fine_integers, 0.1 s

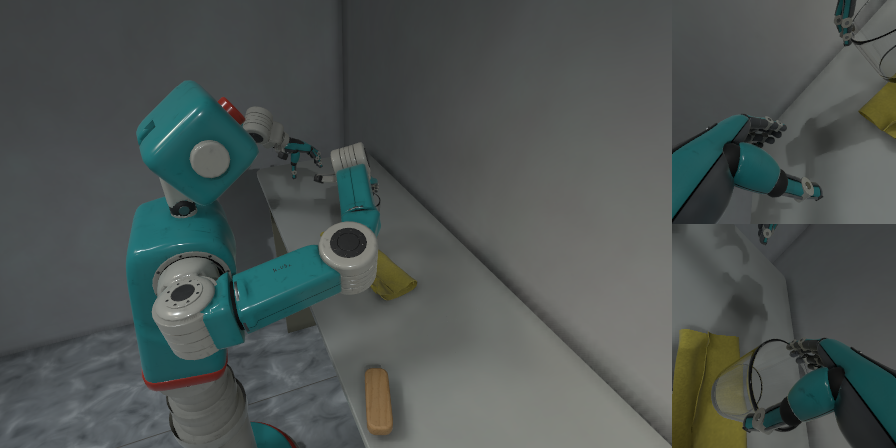R 402 116 128, 4 6 -100, 62 78 7, 63, tips 9 -8 81, 14 75 79, 3 74 81, -9 73 79, -18 69 66. L 329 269 152, 17 4 -99, -96 -21 -17, 59, tips 10 4 82, 14 -65 83, 3 -65 83, -9 -66 80, -18 -65 70. Camera 136 -535 546, 26 79 -56, 94 -33 -3
40199,11554,12760,10255,29432,1046,6340,945,-796,8067,1401,7503,7938,253,7422,8137,-889,7316,7902,-1806,6949,6645,32925,26857,15225,-23374,18844,-1614,5931,999,382,8215,1397,-6541,8309,290,-6538,8291,-865,-6578,8044,-1830,-6504,6955

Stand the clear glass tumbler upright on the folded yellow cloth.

39740,13462,11226,9279,29688,1011,5753,548,1498,8180,1266,5835,8359,431,6017,8317,-712,6233,8133,-1851,6882,6714,32918,26863,15212,-23369,18847,-1618,5907,1004,378,8217,1393,-6537,8311,293,-6553,8290,-862,-6593,8041,-1841,-6639,6958
